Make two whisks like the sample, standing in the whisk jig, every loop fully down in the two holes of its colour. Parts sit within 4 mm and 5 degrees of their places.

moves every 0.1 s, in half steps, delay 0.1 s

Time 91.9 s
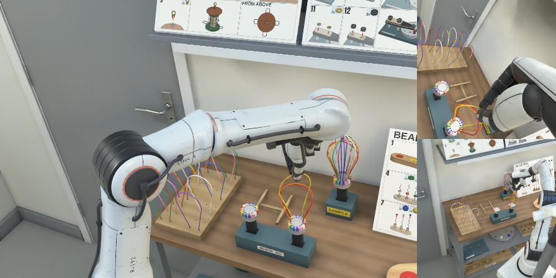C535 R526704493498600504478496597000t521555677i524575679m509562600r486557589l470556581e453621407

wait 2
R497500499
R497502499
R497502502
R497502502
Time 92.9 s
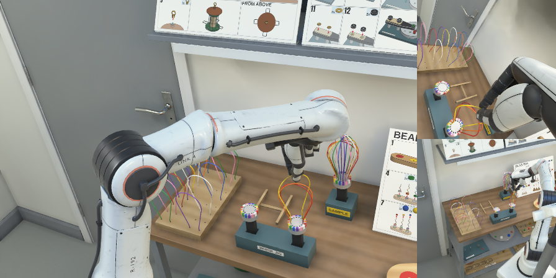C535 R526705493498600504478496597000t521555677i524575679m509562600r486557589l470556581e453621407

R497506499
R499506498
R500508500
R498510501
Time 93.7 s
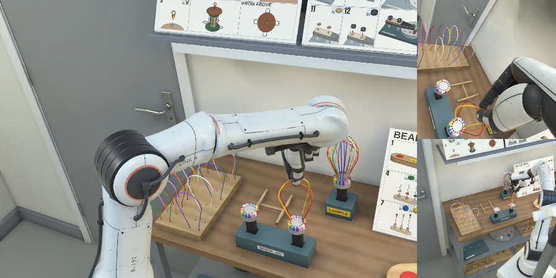C535 R526709494498600504478496597000t521555677i524575679m509562600r486557589l470556581e453622407

Rt500498500i500501500
R498502501t500498500i500502500
Rt500497500i500503500
Rt500495500i499508500m500500502r500500501l500500501
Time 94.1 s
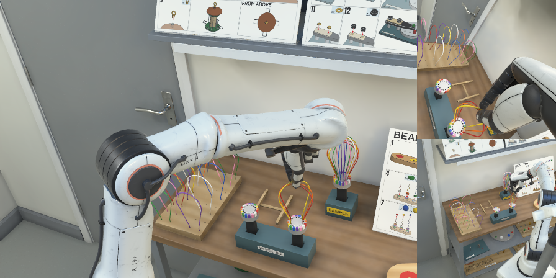C535 R525710494498600504478496597000t521553677i523577679m509562600r486557589l470556581e454622408

Rt500496500m500500503r500500503l500500502
Rt500499500i499504500m500500503l500500503
R499496498m500500503r500500503
R497478499l500499502
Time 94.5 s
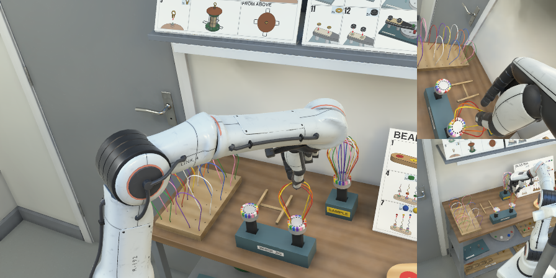C535 R525711494498600504478496597003t521549677i523583679m509562602r486557591l470556582e454622408

R493460507500502500500m500500502
R477462538500510500500
R459478570498520501500
R447494592498526501500
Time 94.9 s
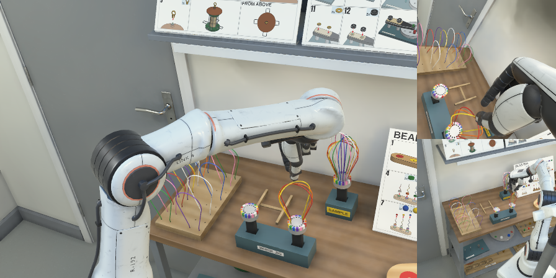C535 R524704498498600504481496598002t521549677i522584679m509562605r486557593l469555584e452621407

R440506601499528498500
R440520601501530497500
R441530602502532499500
R442536600502532499500
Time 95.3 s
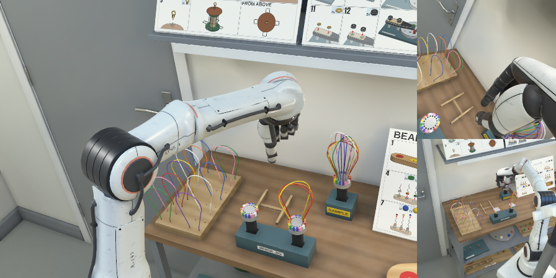C535 R512706519498600501502499600002t521549677i522584679m509562605r486557593l469555584e448621411

R442538600503530498500
R444536596503528498500
R443536594503528498500
R445534593502528496500
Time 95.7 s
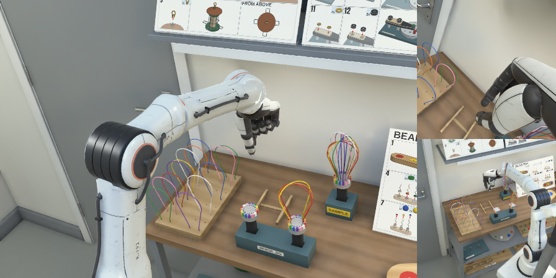C535 R500714540498600500525500597002t521549677i522584679m509562605r486557593l469555584e448623420

R447534592501526497500
R449532588502526499500
R451532584502526499500
R459528570502520499500
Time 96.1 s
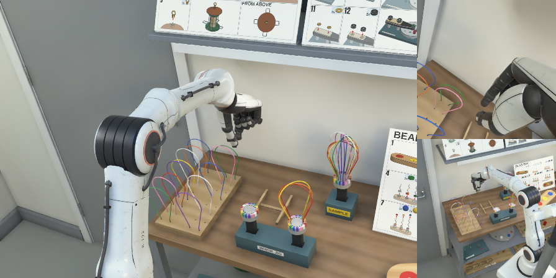C535 R490721558499600499542501591002t521549677i522584679m509562605r486557593l469555584e447628434

R468524555503514498500
R478522540
R482520532502502499500
R488516522
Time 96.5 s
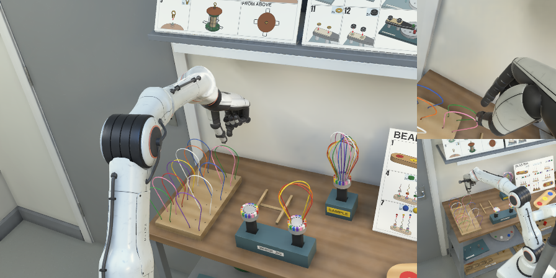C535 R482727572499600500554500584002t521549677i522584679m509562605r486557593l469555584e445635445

R495506508
R499500498
hold
hold
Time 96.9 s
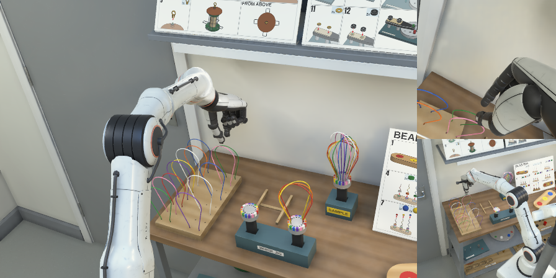C535 R480730576500600500554500584002t521549677i522584679m509562605r486557593l469555584e445637448

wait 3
R501496497
R503496498
hold
hold
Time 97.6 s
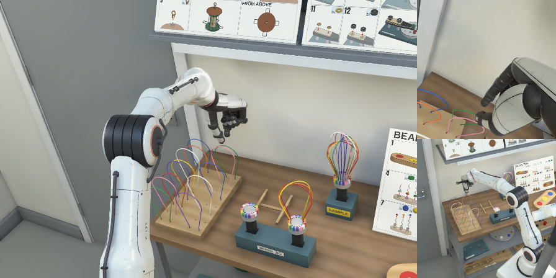C535 R480729576500600500554500584002t521549677i522584679m509562605r486557593l469555584e445636448

R501500497
R501510502
R503522505
R500528500
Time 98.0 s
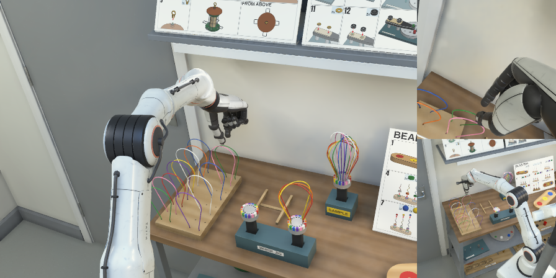C535 R480731577500600500554500584002t521549677i522584679m509562605r486557593l469555584e445637448

R497526492
R496520490
R497516492
R498510497
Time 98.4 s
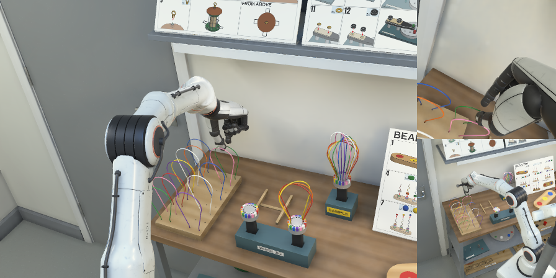C535 R480737576500600500554500584002t521549677i522584679m509562605r486557593l469555584e446638449

R499502498
hold
Rt500503500i500496500
Rt500505500i500494500
Rt500505500i501493500
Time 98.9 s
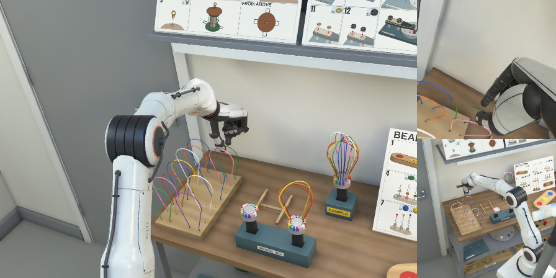C535 R480738576500600500554500584001t521550677i522583679m509562605r486557593l469555584e446638449

Rt500505500i501493500
Rt500505500
Rt500500499
Rt500502499i500496499m500500498r499500499l501500499
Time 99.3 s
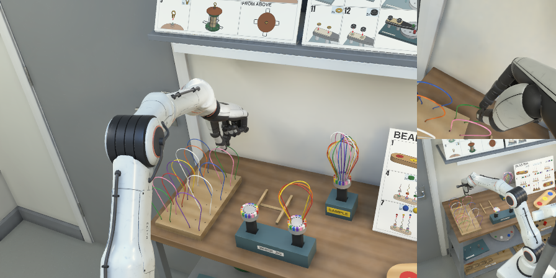C535 R480738576500600500554500584000t521555677i523576679m509562605r486557593l469555584e445638449

Rm500500497r499500497l501501497
Rt501505499i501496499m500500496
Rt501504499m500500498
Rt500501500i500499500m500500501r500500501l500499501
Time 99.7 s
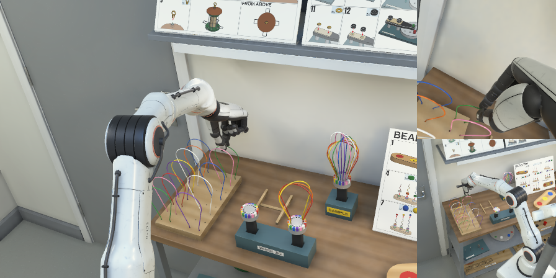C535 R480738576500600500554500584000t521555677i523575679m509562602r486557591l470556582e445638449

Rt500499500i500501500m500500503r500500502l500499502
Rt500498500i500502500m500500502
Rt500498500i499504501
Rt500498500i499506501
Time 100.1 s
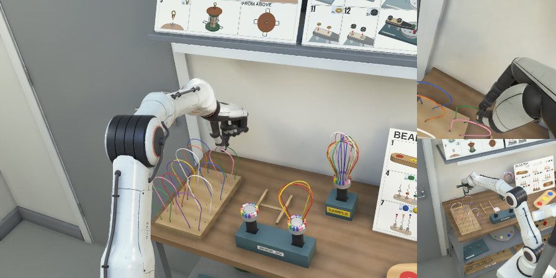C535 R480738576500600500554500584000t521552677i524573678m509562604r486557592l469555584e445638449

Rt500495499i498511500
Ri499511499m500500501r500500501
Rt500498500i499508499l501500501
Rt501501500i500503500m500500501r500500501
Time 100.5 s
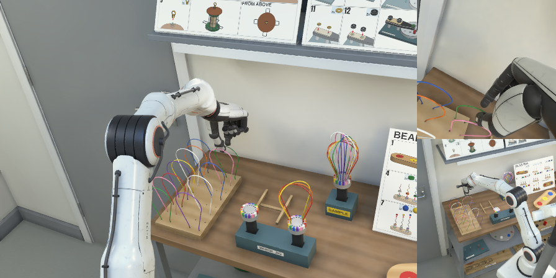C535 R480738576500600500554500584004t521547676i522583678m509562604r486557593l469555584e445638449

hold
R500498496t500501500
R499500494
hold
hold
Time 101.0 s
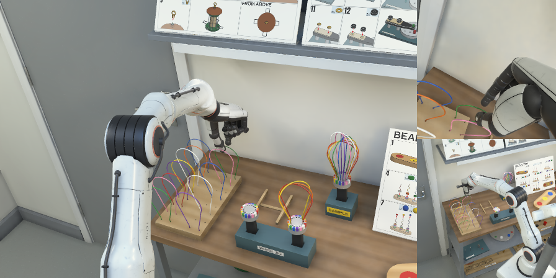C535 R480738576500600500554500584003t521549677i523584678m509562605r486557593l470555585e445638449

hold
Rt500505500i500494500
hold
Rt500505500i501493500
Rt500505500i501493500
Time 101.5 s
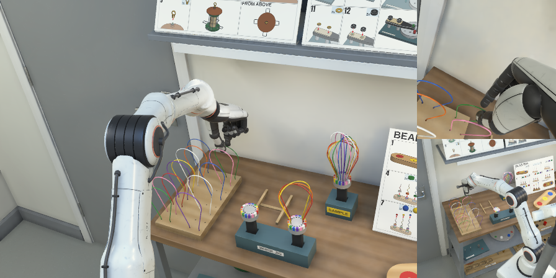C535 R480738575500600500554500584000t521551677i522581679m509562605r486557593l470555585e445638449

Rt500505500
Rt500503500i500498500
Rt500503499i500496499m500500499r500500499l500500499
Rm500500497r500501497l500501497
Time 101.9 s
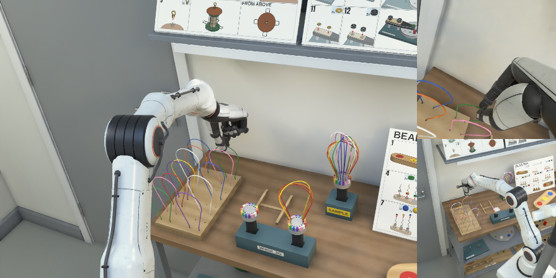C535 R480738575500600500554500584000t521555677i523576679m509562605r486557593l470555585e445638449

Ri501495498m500500496
Ri501497499r500501497l501501497
hold
hold
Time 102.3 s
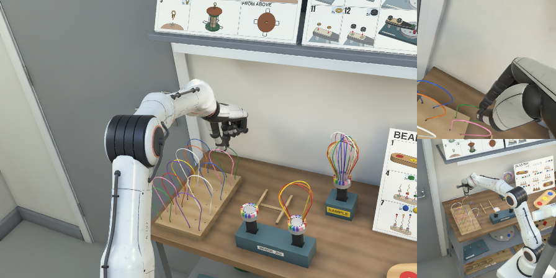C535 R480738575500600500554500584000t521555677i523575679m509562601r486558590l470556581e445638449

R502498499
R501498502
R502498503
R503496505
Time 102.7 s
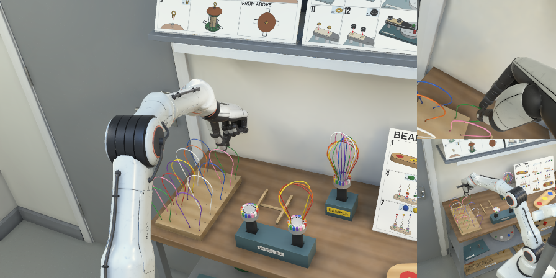C535 R480738576500600500554500584000t521555677i524576679m509562601r486558589l470557581e446638449

R504494502
R503492501
R502486499
R502478499
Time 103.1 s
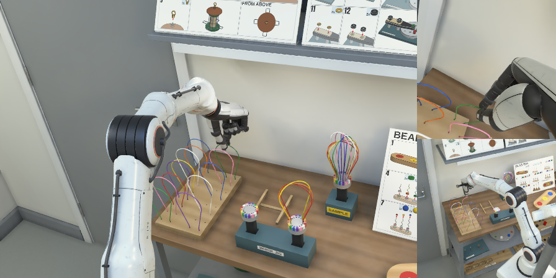C535 R480737577500600500554500584000t521555677i524576679m509562601r486558589l470557581e446638450

R501468497
R502462496
R514460492
R531466481
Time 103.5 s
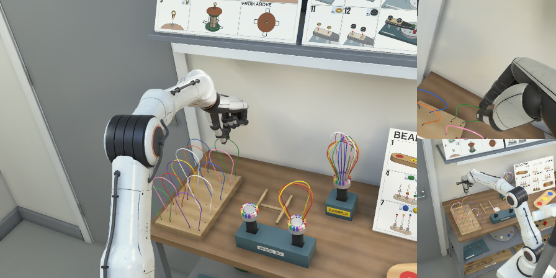C535 R481730577500600500554500584000t521555677i524576679m509562601r486558589l470557581e446637448

R555468468
R574464456500500500500
R584458445t501503499i500497499m500500499r500500499
R580452439500496500500
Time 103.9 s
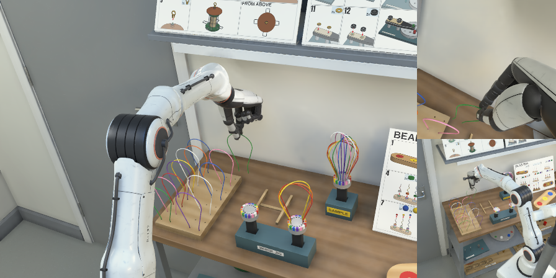C535 R492724571500600500554500584000t521555677i524576679m509562601r486558589l470557581e448634443

R553456446500488500500
R526462458499478498500
R513468464497474499500
R514466463498474501500
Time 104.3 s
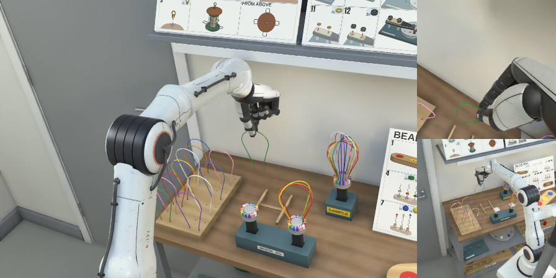C535 R504714559500600501544499590000t521555677i523576679m509562600r486558589l470557580e451630435

R514464458498474501500
R513462457500474500500
R512460455500474500500
R514456451498474501500
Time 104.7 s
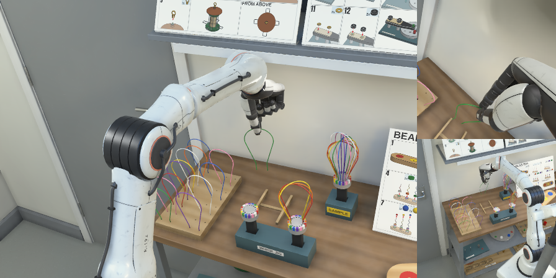C535 R507708552501600500527499596000t522555677i523576679m509562600r486558589l470557580e452627428

R518444437498466501500
R522432422499456503500
R526422413499450503500
R528422412497448502500
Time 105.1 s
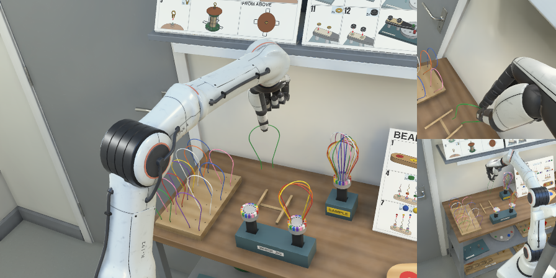C535 R512694536501600501497499600000t522555677i523576679m509562600r486558589l470557580e453625421

R527422410495448503500
R527422410495448503500
R530406415497448499500
R530392420499450498500
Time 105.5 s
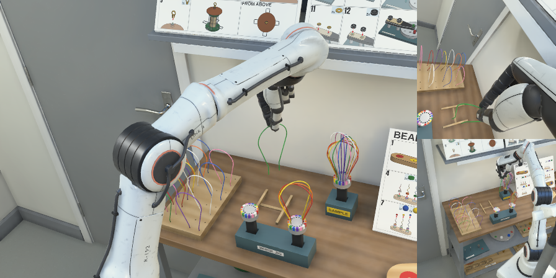C535 R517682517499600500458499591000t522555677i523576679m509562600r486558589l470557580e459626419

R523418431494456501500
R519470448490464504500
R514486451492472503500
R514494447494478501500
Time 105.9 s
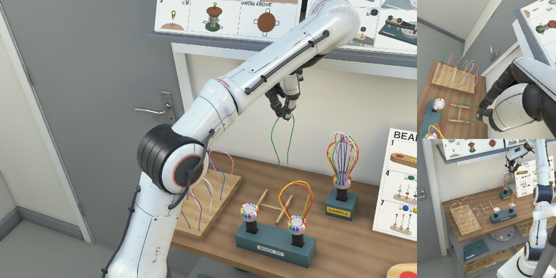C535 R523666503500600502432499574000t522555677i523576679m509562600r486558589l470557580e468629421

R512504450494482501500
R509508461494488501500
R506510475494492501500
R502506485496494500500
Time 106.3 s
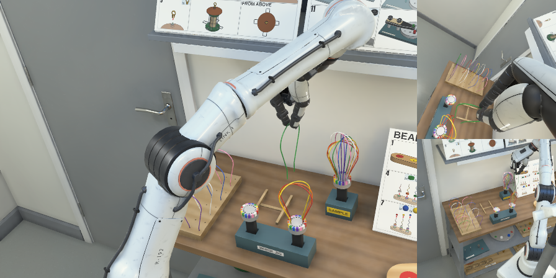C535 R525666494500600502424499565000t522555677i523576679m509562600r486558589l470557580e471631420

R499504491
hold
R499500498497500502500
hold
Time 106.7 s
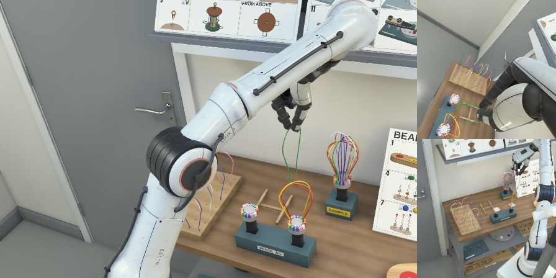C535 R526667492500600500423500564000t522555677i523576679m509562600r486558589l470557580e471631420

hold
hold
hold
hold
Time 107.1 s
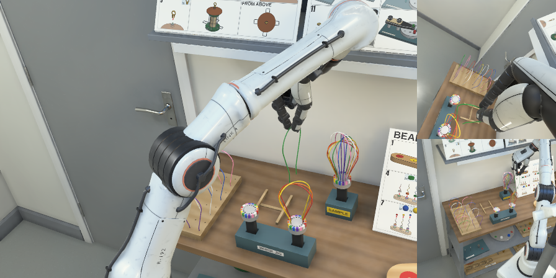C535 R526667493499600499423500563000t522555677i523576679m509562600r486558589l470557580e472632421

R496498498
hold
R496498498
hold
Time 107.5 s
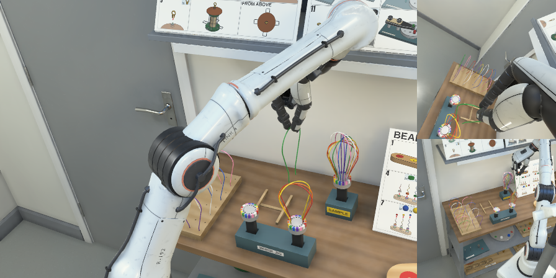C535 R526667492499600499423500563000t522555677i523576679m509562600r486558589l470557580e472632421

hold
R497502502501498497500t500503499i501496499m500500499
R496506505501496497500i501495499r500500499l500500499
R496508505499496498500m500500498r500501498
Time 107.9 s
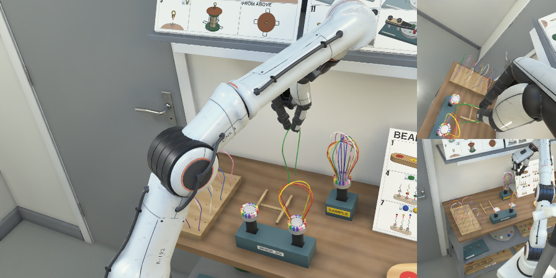C535 R526668493500600499422500563000t522555677i523576679m509562600r486558589l470557580e472631421

R498508504499496498500m500500498l500500498
R498508504498496497500
R495508503
R497514502
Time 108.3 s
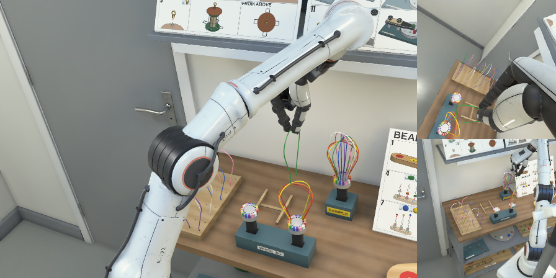C535 R525670494502600498420503560000t521554677i524574679m509562597r486559587l469557578e472632422

R497520499
R499524498
R497526499
R498536497500506500500
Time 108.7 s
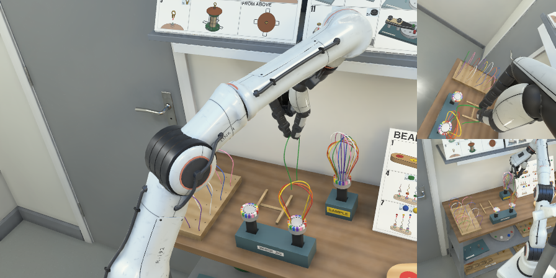C535 R525675495502600498420503560000t521554677i524574679m509562597r486559587l469557578e471631422

R500548496500512500500
R500560493502520499500
R500566493502526499500
R500566493502528499500
